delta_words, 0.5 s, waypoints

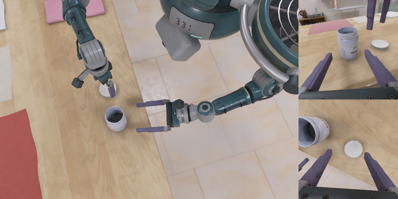R -152 866 382, 0 100 -1, -68 0 73, 80. L -25 902 276, -97 26 -1, -1 0 100, 80. Camera 968, 1 93 36, 100 -1 0

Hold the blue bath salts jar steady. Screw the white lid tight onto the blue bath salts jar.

R left 3 down 47 away 28 tipaway 1 ccw 12 L left 32 down 9 tipaway 0
